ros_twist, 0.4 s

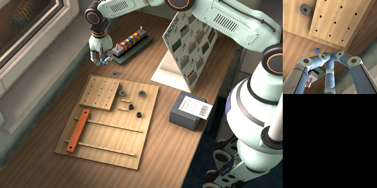R 648 35 118, 0 0 -100, 100 3 0, 1, tips 0 -7 147, 8 5 147, -7 4 148. Base. Camera 85 963 1149, 25 -61 -75, -92 -40 1

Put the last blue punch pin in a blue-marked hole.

twist: {linear: {x: -0.002, y: -0.017, z: -0.010}, angular: {x: -0.02, y: 0.05, z: 0.11}}
gripper: {position: 0.000}
thumb: {thumb_x: 0.000, thumb_y: 0.005, thumb_z: -0.004}
index: {index_x: -0.013, index_y: -0.007, index_z: -0.007}
middle: {middle_x: 0.012, middle_y: -0.006, middle_z: -0.008}
cmd_vel: {linear: {x: 0.000, y: -0.001}, angular: {z: 0.000}}
